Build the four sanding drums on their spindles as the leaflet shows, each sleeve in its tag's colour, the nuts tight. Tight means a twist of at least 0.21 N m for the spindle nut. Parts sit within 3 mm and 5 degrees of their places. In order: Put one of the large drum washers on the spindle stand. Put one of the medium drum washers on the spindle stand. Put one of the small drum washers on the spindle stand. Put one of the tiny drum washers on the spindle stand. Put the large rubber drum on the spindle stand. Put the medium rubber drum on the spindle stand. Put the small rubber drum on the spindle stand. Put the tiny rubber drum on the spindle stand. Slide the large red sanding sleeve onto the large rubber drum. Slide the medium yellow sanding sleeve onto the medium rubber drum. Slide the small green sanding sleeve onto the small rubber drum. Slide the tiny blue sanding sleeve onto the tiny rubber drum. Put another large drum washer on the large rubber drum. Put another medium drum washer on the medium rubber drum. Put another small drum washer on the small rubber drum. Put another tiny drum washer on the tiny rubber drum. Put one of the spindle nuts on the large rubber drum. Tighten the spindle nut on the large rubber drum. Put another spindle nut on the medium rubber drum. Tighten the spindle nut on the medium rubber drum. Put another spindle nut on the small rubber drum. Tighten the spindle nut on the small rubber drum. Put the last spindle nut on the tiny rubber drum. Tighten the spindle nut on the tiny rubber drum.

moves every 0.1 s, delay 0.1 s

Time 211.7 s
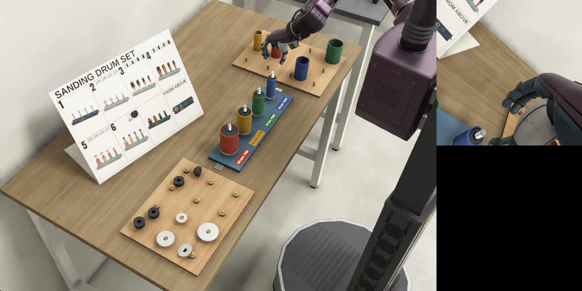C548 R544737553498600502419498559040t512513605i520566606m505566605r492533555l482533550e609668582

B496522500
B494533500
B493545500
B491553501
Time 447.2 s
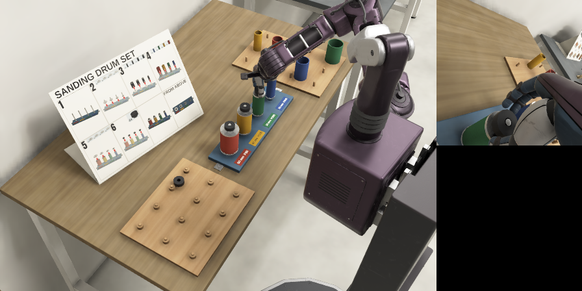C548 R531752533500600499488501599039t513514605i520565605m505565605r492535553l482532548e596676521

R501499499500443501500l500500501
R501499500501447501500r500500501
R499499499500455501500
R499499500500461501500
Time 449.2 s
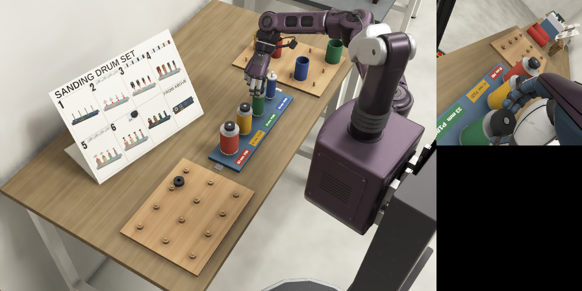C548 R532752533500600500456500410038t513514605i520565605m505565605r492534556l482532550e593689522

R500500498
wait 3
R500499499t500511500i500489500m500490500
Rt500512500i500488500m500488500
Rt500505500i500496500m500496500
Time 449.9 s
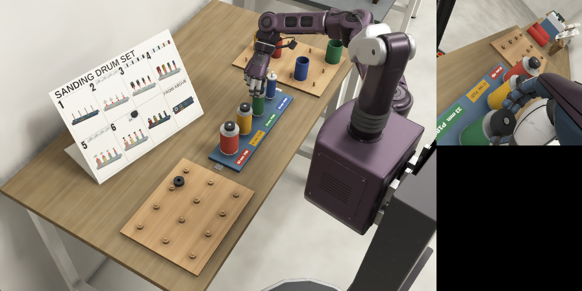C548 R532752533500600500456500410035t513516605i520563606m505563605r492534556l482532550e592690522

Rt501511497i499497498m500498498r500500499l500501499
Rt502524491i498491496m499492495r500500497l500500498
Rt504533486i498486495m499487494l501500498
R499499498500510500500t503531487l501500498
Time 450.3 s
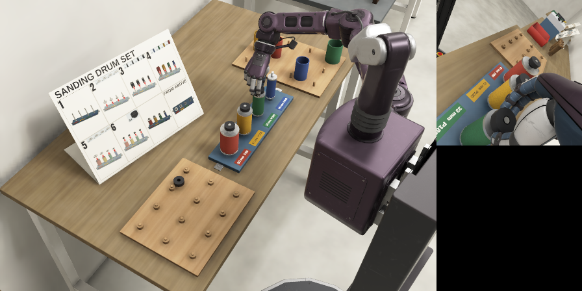C548 R532752533500600500456500410026t513520604i520558605m505558604r492534555l482533549e592690522

R499499498500530499500t504532487i498483495m500485495r500500498l501501498
R500498497500548499500t504531487m500486495r500500498
R500499497500557500500t504529489i497484496m500488496r500500498l500500498
R500499498501554501500t505530487i497484495r500500498l500500498
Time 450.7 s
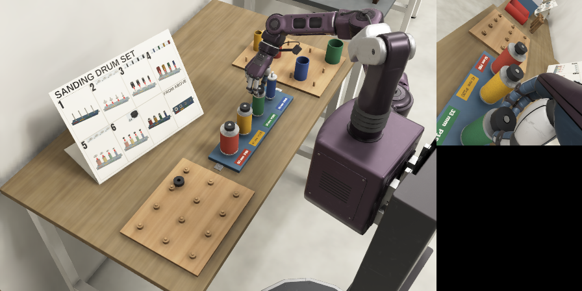C548 R532752533501600500427501432023t511521604i521558605m505557604r492534552l483533546e601689521

R500499498501546501500t506532486m500487495r500500498
R499499498500541501500r500500498l500501498e516483495
R499499497500537500500r499500498e509487497
R499499497500536500500e510497497
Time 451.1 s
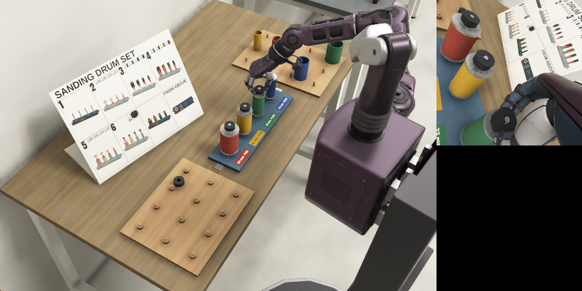C548 R532752533501600500400501492023t511521604i520558605m504557604r492534549l482533544e613685519

R498499497500536500500e508511499
R498499497500538500500t508532487i498484495r500501499l500501499e505516500
R498500498501545500500
R498499498501553500500
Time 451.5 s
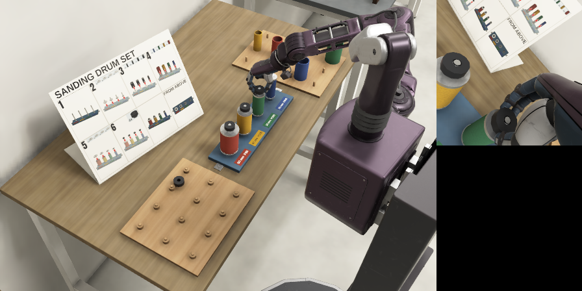C548 R532752533501600499409501541023t509521604i520557605m504557605r491534548l482534543e616686518

R498499499501557500500t510532486m500486494r500501499
R498500499501557500500
R498500498500556500500
R498500499500552499500e435452500
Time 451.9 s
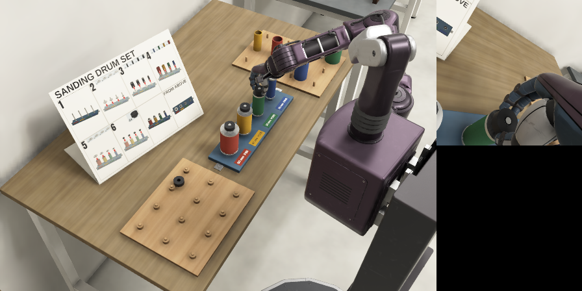C548 R532752533500600499461501592023t508522604i521556605m505558605r492535547l482535542e606689521

R500499500501535499500t514531487m499483493r500501500e449452496
R501498501502517498500
Rt517531487i496486495m499482493
hold
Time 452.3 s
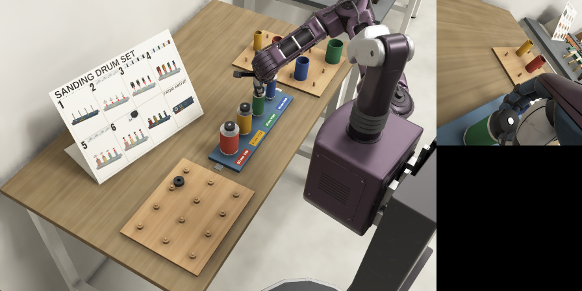C548 R531752533500600500510500600022t505523603i521555605m505560605r492536547l482535542e588676520

Rt518531486
hold
Rt518532485i497485495
Rt510517495i498492498m500491497
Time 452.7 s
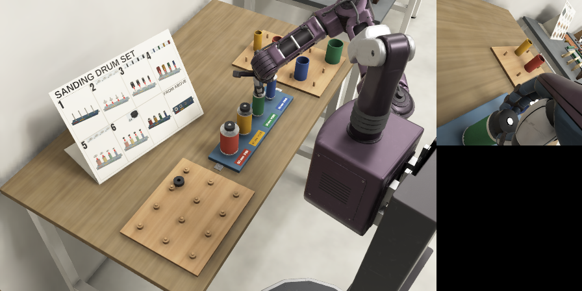C548 R531752533500600500510500600023t507522604i521556605m504559605r492536547l482535542e588676520

Rt499500500i500499500m500499500
Rt498498500i500502500m500502500
Rt499497500i500504500m500504500
Rt502492500i500509500m500508500r500500501l500499501
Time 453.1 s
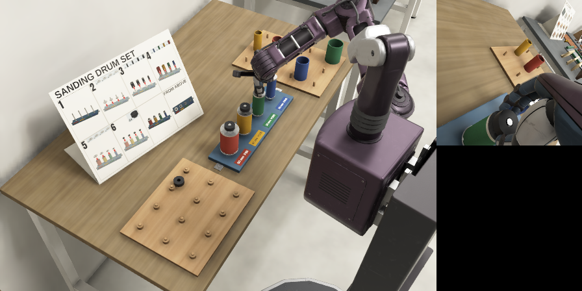C548 R531752533500600500510500599025t506520604i521556605m504559605r492536547l482535542e588676520

Rt505493500i499509500m501506500r500500503l500498504
Rt505496500i499505500m501502500r500499504l500499503
Rt504500500i499501500r500497504l501498503
R500499499500490500500r500498505l501499504
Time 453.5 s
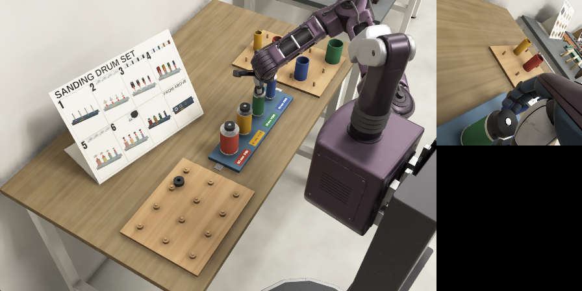C548 R531752533500600500511500599041t510512604i520566605m505566605r492536550l482533545e588676520

R500499499500471500500
R501500498500455501500e544508501
R501500498500449501500r500500502e553521499
R501499498500448501500r500500501l500500501e554527496
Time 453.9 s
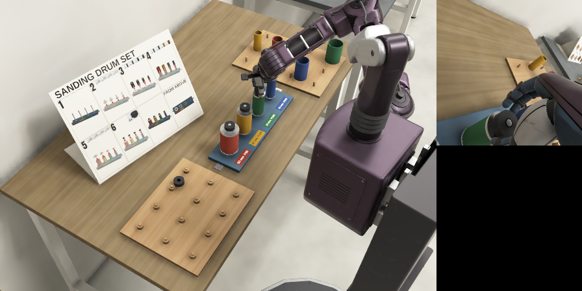C548 R531752533501600500477501597039t512514604i520565605m505565605r492534554l482532549e596677521

R500499499500449500500
R500498500500451501500
R499498499500455501500
R500499499500460501500
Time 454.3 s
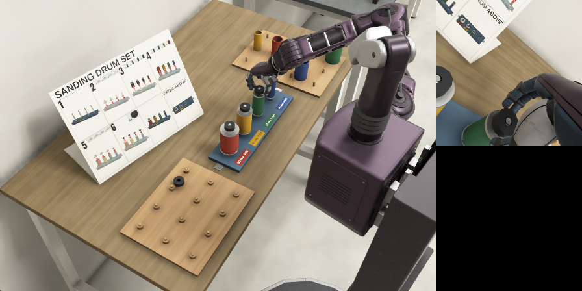C548 R532752533501600499419501559039t512514604i520565605m505565605r492534555l482532550e613684519

R499499500500474501500
hold
hold
hold
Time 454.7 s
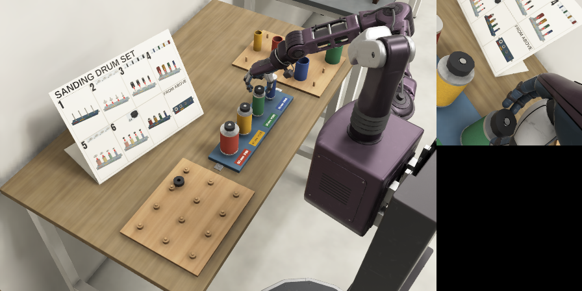C548 R532752533500600500403500525039t512514604i520565605m505565605r492534555l482532550e615683518

hold
hold
R500499498
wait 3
R500500499t501510500i500490500m500490500
Rt501511500i500489500m500488500
Rt501511500i500489500
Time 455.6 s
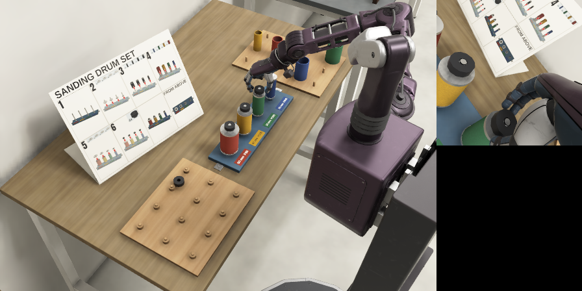C548 R532752533500600500403500525030t512518604i520560605m505560605r492534555l482532550e615683518

Rt501506499i499500500m500499499
Rt502519494i499495498m500494496r500500498l500501498
Rt503531487i498489495m499488493l501500498
R500499499500502500500i498487495m499486493r500500497
R499499499500507500500t503532487i498483495m500483494l501500498e502506500
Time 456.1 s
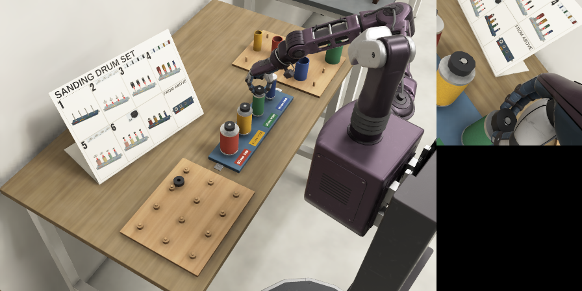C548 R532752533500600500403500525025t513521604i520558605m505558605r492534554l482533548e615683518

R498499499501512500500m500483494r500500498
R499499499501515501500t504531487r500500498l500500498e502510500
R499499499500515501500r500500498l500500498
R499499500500514500500
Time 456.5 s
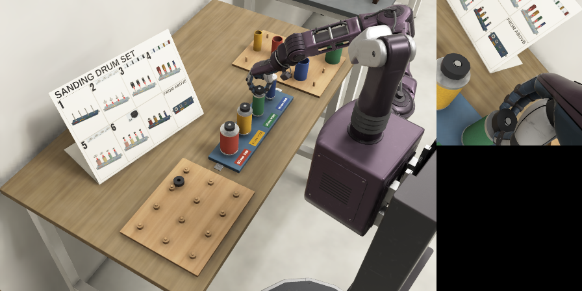C548 R532752533500600500408500538023t510521604i521556605m505558605r492534552l483533546e616685518

R499499501500514500500t508532487m500483493r500500498l500500498
R500499500500515500500
R500499501500512500500t511532486i497486495r500501498l500501499
R500499501501507499500
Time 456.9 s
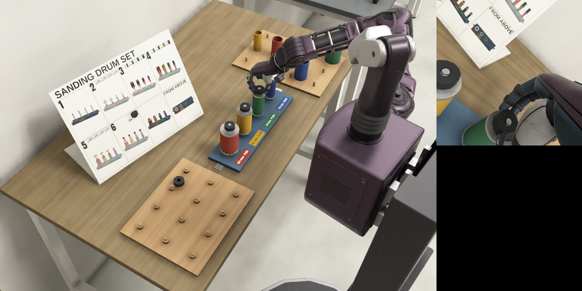C548 R532752533499600500417500556023t506522604i521555605m505558605r492534549l482533544e615687518

Rt514532486
R500499501500501500500
Rt515532486i496486495r499501499l500501499
hold
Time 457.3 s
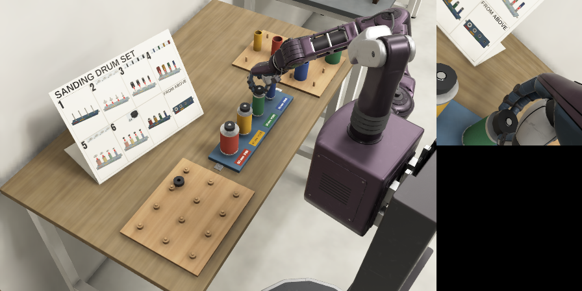C548 R532752533500600500420500560022t506522604i522555605m505558605r492535548l482534544e615687519

Rt513527490i497488496m499486494
Rt505511498i499496499m500494498r501500500
Rt500499500i500501500m500501500r501499501l500499501
Rt500497500i500503500m500503500
Rt500496500i500505500m500505500
Rt503489500i500511500m500511500r500500502l501499502
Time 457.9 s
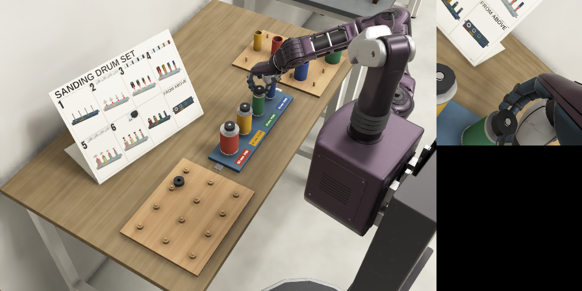C548 R532752533500600500420500560027t506519604i522557605m506559605r492534548l482534544e615687519

Rt505491500i499510500m500507500r499499503l501499504
Rt505495500i498506500m500503500
Rt504500500
Rr500500502
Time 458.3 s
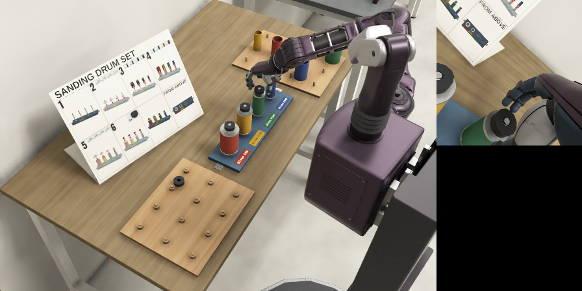C548 R532752533500600500421500561045t510510604i521567605m506568605r492534551l483533547e615687519

Rl500500502
Rr500500502
Rr500500502
Rl500500501
Rr500500502
hold
R499494498
